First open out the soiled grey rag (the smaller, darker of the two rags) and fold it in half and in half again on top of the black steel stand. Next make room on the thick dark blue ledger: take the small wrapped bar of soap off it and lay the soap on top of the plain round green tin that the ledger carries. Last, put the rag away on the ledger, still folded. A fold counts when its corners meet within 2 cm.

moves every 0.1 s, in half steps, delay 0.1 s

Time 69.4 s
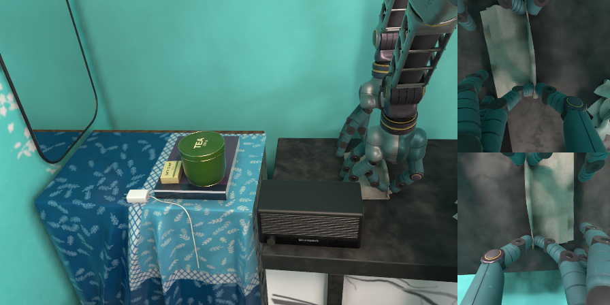C534 R602698536497598481403501524000t500483733i537624733m500510736r463624733e606518490 L594698488507598520596499472000t500518733i537376733m500489736r463377733e578529395

R459458505t500513495m500482492 L459460505
R456454506t500511495m500485493 L453456505
R454454506t500513495i500500499m500482492 L453456505
R454456506t500514494m500480491 L453458505e462502485
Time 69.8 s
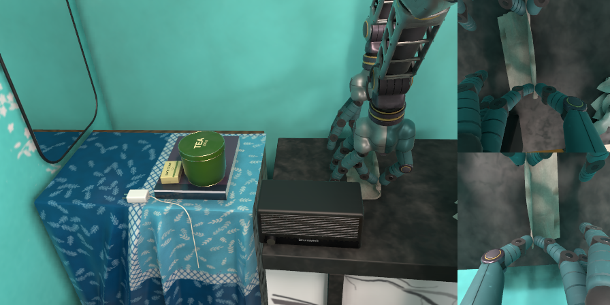C534 R593689537497598482403501524000t500483733i537624733m500511736r463624733e602514486 L584690489507598520596499472000t500518733i537376733m500489736r463377733e571526392

R454456506t500516493m500477489 L454456506e463502484
R454454506t500518492i500501500m500475488 L452456507t500489495m500516493e466502486
R454454506t500519492m500473487 L454456506t500489496m500515494
R454454506t500520491m500472486 L454456506
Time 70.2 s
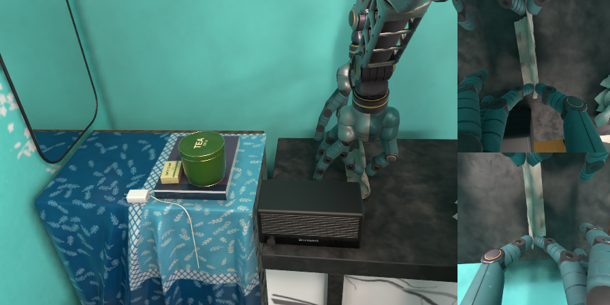C534 R583681539497598482403501524000t500483733i537625732m500510736r463624733e599510482 L574681492507598520596499472000t500518733i537376733m500489736r463377733e564524387

R459460505 L459460505
R466466505 L465466503
R479476500 L480478502
R493488498 L493490498
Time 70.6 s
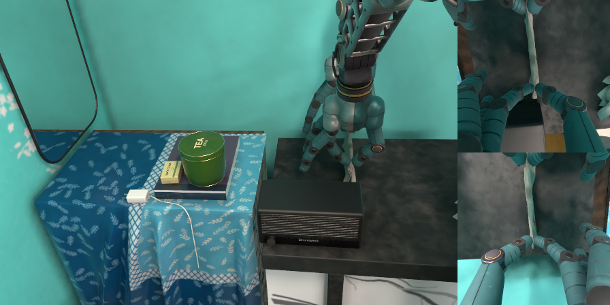C534 R575674540497598482403502524000t500483733i537624732m500510736r463624733e597508480 L567675493507598520596499472000t500518733i537376733m500489736r463377733e560522384

Lt500488495m500517492r500499499
Rt500516493i500499500m500477489 Lt500489496m500515494
Rt500511495i500498501m500484493r500498500 L503496497
Rt500511496m500485494r500499500
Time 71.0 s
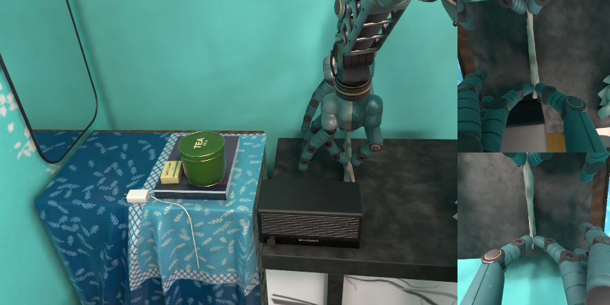C534 R575674540497598482403501524000t500483733i537623732m500511736r463623733e597508480 L566675493507598520596499472000t500518733i537376733m500489736r463376732e560522384

Ri500500501
R501496497i500501500r500502500
hold
Ri500500499r500501500
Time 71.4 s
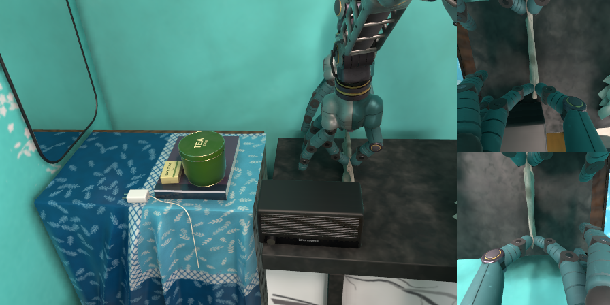C534 R575674540497598482403501524000t500483733i537624733m500511736r463624733e597508480 L566675493507598520596499472000t500517733i537376733m500489736r463376732e561522384

hold
hold
hold
hold
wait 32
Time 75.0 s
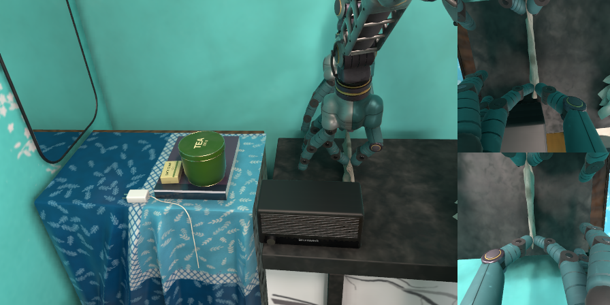C534 R575674540497598482403501524000t500483733i537624732m500511736r463624733e597508480 L567675493507598520596499472000t500517733i537376733m500489736r463376732e561522384

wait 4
R499508498 L503508497
R499520498 L507520496
R501530497 L511530496t500489495m500516493
R508530499 L515528495m500515494
R520530496 L523528493
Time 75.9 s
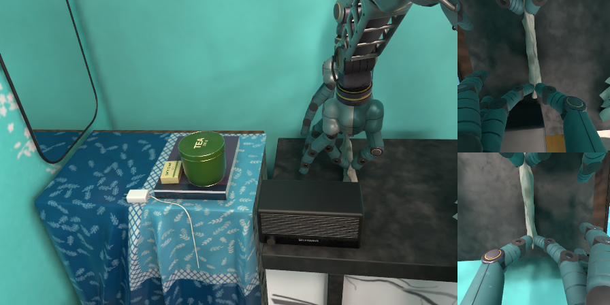C534 R575679540497598481403502524000t500483733i537624732m500511736r463624733e595512482 L568680493507598520596499472000t500517733i537376733m500489736r463376732e561525387

R529528493t500512495m500483492 L529528491m500516493
R537528490i500501500 L534530489t500487495m500519492
R537528492t500511495m500484493 L535528491t500486494m500521490
R537526490t500513495m500482492 L535526491t500484493m500523489
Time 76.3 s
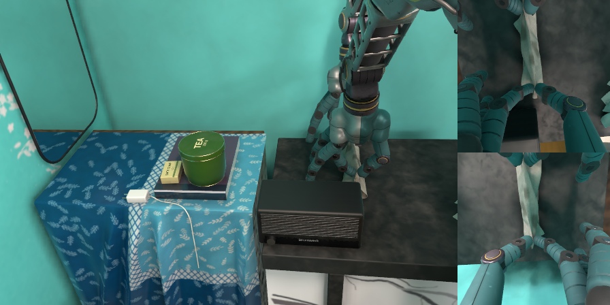C534 R581686539497598481403502524000t500483733i537624732m500511736r463624733e598515485 L574687492507598520596499472000t500517733i537376733m500489736r463376732e565527390

R539524492t500511496i500499500m500484494 L537524492t500483493m500525488
R539520492t500512496m500483493 L539522490t500481492m500528487
R541520491t500512495 L541520489t500483493m500525488r500501501
R541520491t500511495m500484493e507522515 L541520489t500485494m500522490
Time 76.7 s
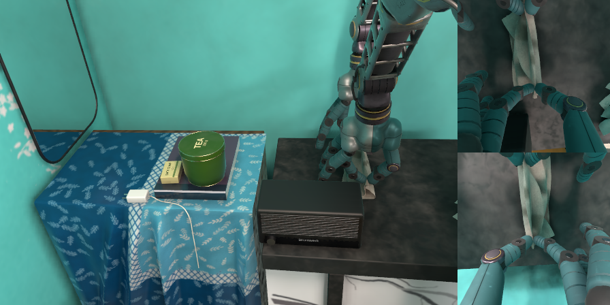C534 R588692538497598481403501524000t500483733i537623732m500511736r463624733e601517488 L581693490507598520596499472000t500517733i537376733m500490736r463376732e570529392

R541520491 L539522490t500483493m500524489
R537518492 L535520491t500485494i500501500m500522490
R531516492t500511496 L529514493t500483493m500524489
R519508494 L517506495t500482492m500526487
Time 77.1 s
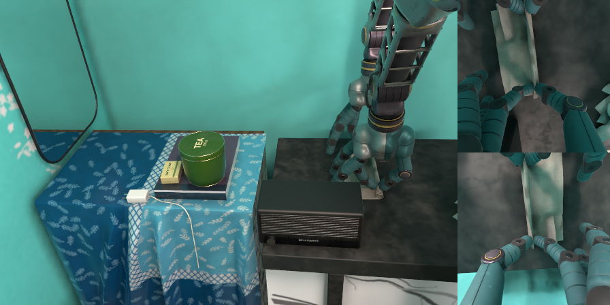C534 R595697537496598481403501524000t500483733i537623732m500511736r463624733e603519489 L588697489507598520596499472000t500517733i537376733m500490736r463376733e574530394

Lt500481492i500499499m500528487
Rt500512495i500501500 Lt500483493i500499500m500525488
Rt500511495 Lt500487495i500500501m500519492r500501500
Lt500490496i500501501m500515494
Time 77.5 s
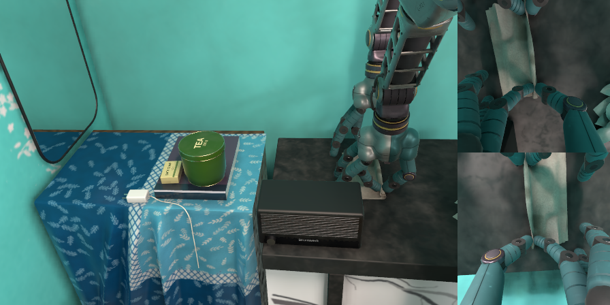C534 R598698536497598482403501524000t500483733i537624732m500511736r463624733e604520490 L590698489507598520596499472000t500517733i537376732m500490736r463377733e575530395

Rt500511496 Li500501500
L503496497r500499500
Li500499499
hold
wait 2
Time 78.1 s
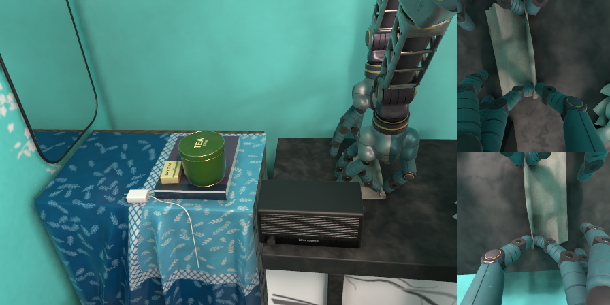C534 R598698536497598482403501524000t500483733i537625732m500511736r463624733e603520490 L590698489507598520596499472000t500517733i537376732m500489736r463376733e575530395

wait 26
R503496497t500510496i500502499m500486494r500502499 L503496497t500491496i500497499m500513494r500497499
R507496496t500503497i500515492m500496496r500516492 L505496496t500497497i500484492m500504496r500484492
R510494497t500493499i500522488m500509498r500531481 L510496497t500506498i500470483m500491498r500472483
R510492497t500488499i500529482m500515499r500526484 L510494497t500511499i500471482m500485499r500474484
R508490498t500487500i500525483m500516500r500521485 L509490495t500512500i500479485m500485500r500479485
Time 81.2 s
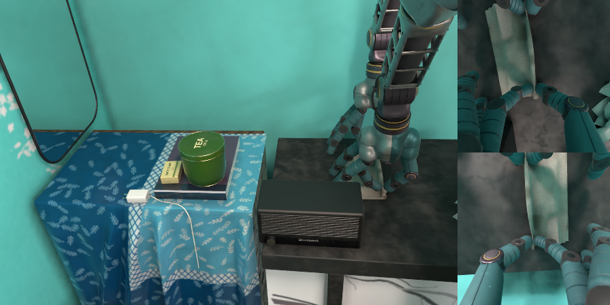C534 R599698536497598482403501524010t500479732i537646720m500517734r463650718e604519489 L591698489507598520596499472011t500522731i537350718m500483734r463352719e576530395

R507486496t500492500i500517487m500509500r500514489 L507482496t500508501i500486489m500491501r500485488e494502500
R505472496t500497500i500509492 L506466492t500503500r500489491
R503458497 L503446489r500494495
R503450497i500502498 L500426485
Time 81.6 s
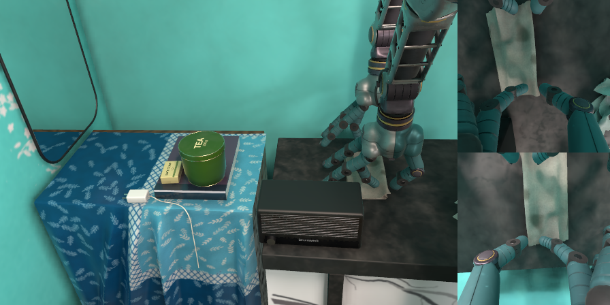C534 R600693536497598482403501524027t500471732i537663707m500526734r463663707e605515488 L592692488506598521596499472027t500529732i537336707m500474735r463336707e576525393

R504448494r500501499 L495414478
R501452491 L485408471
R496458489499504498500t500497500m500503501 L473406462
R493468485499514498500t500491500m500509501 L463406455
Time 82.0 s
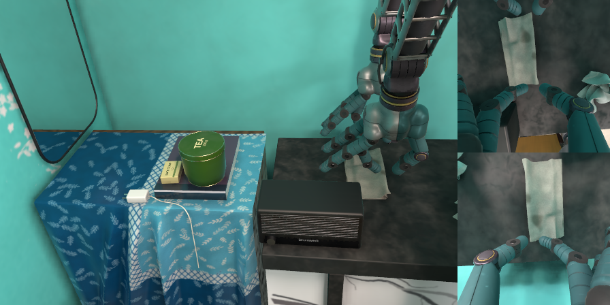C534 R600685535496598482403501524027t500471732i537664706m500526734r463664707e606510484 L590676483506598521596500472027t500529732i537336707m500474735r463336707e575514386

R491478484499522498500t500486500m500514500 L458408453
R493486483502526499500 L457410451e460454439
R491488480502528499500 L456412447m500501500e461458437
R490488476502528499500 L448420443496500499500e463462436
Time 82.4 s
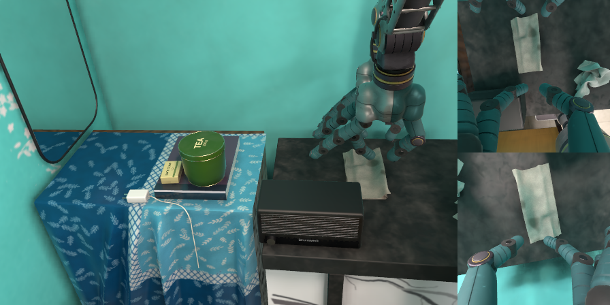C534 R598681533495599484408502540052t500458732i537664706m500539734r463664707e606505481 L581658474506597522596500472027t500529732i537336707m500474735r463336707e569500372

R488488476503528497500 L442430437496498499500e463466436
R486490477504528499500 L436440432493492498500
R486494475502528499500 L433452427491488499500
R491496478501528497500 L429466424491486499500
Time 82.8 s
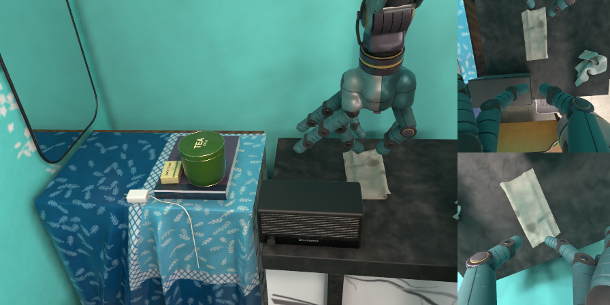C534 R595680528493599488419502559055t500457732i537664706m500540734r463664706e605501477 L568644461505598520597500476026t500529732i537336707m500474735r463336707e563490356

R492496482501528497500 L427474423491484499500
R493496483501528497500 L424478421491484499500
R493498485501528497500 L424478421492484501500
R491498484501528496500 L424480421492486501500
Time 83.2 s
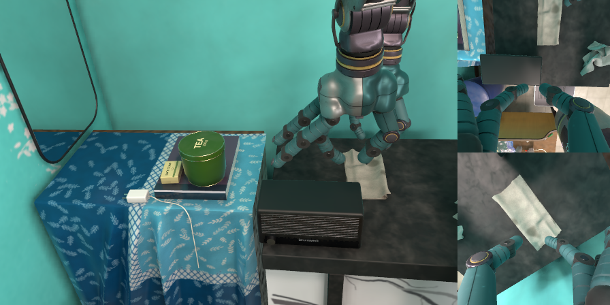C534 R592680525493599491436502577055t500457732i537664706m500540734r463664706e602499474 L551639443504599517599498488026t500529732i537336707m500475735r463336707e558483341

R495500483501528496500 L426480421492486501500
R493500483501528497500 L424480419492486501500
R493500485501528497500 L424480419492484501500e478494457
R493500485501528497500 L426480421492484501500
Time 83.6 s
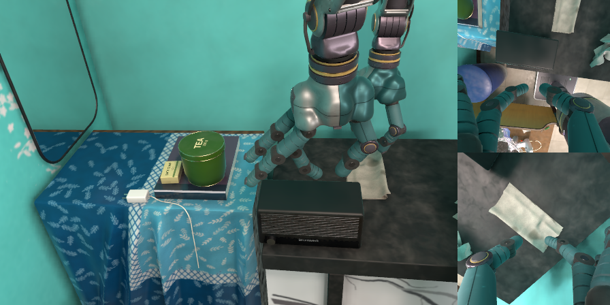C534 R590681522494600493454503589055t500457732i537664706m500540734r463664706e599498472 L535635427502599513600498499026t500529732i537336707m500475735r463336707e554480329

R491500484501526496500 L424482421492484501500
R493502483503526495500 L424480421494486500500
R493502485503528495500 L424480421494486500500
R493500485501528497500 L424480421492486501500
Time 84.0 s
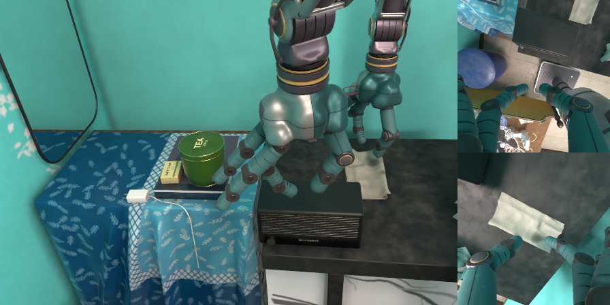C534 R588682519495600496474503596055t500457732i537664706m500540734r463664706e594497469 L519631411502599510600497509026t500529732i537336707m500475735r463336707e552478318

R493500485501528497500 L426480421492484501500
R493502483501528497500 L425480423492484502500
R493502483501528496500 L424480421492486502500
R493500485503526495500 L426480421492486501500
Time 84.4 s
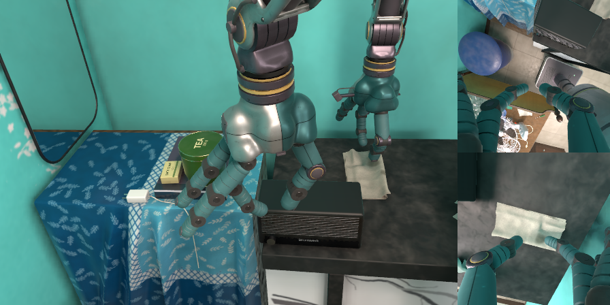C534 R587683517497600497495503600055t500457732i537664706m500540734r463664706e589497467 L503628395501600506598498520026t500529732i537336707m500475735r463336707e550478310

R491500486503526495500e460508486 L424480421494484500500
R493500485501524497500e465508488 L427480423494484502500
R494500487501520497500 L433482427492486502500
R498500492501514497500 L448484443494490502500
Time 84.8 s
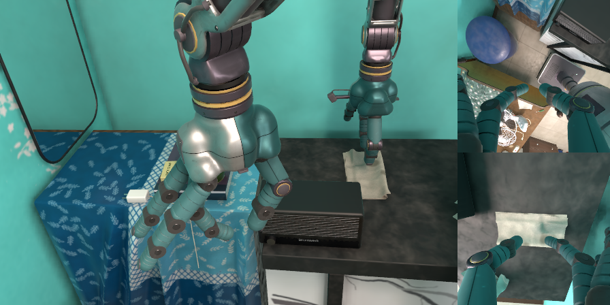C534 R585684514499600499514501599055t500457732i537664706m500540734r463664706e583498464 L487624380501600503595499531026t500529732i537336707m500475735r463336707e548478304

R498500494500508500500 L464488459494492502500
R501498496500504500500 L480494477
hold
hold
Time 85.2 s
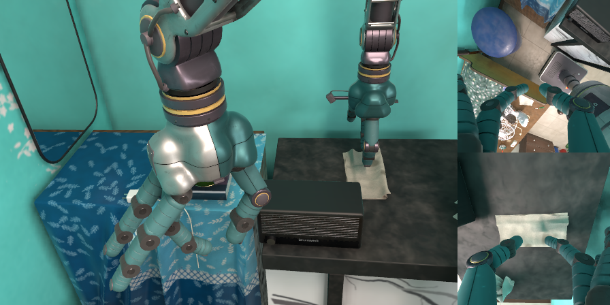C534 R585684514500600499518501598055t500457732i537664706m500540734r463664706e582498464 L482623374501600501594499534026t500529732i537336707m500475735r463336707e547478302

hold
L503496497
hold
R501508496500498500500
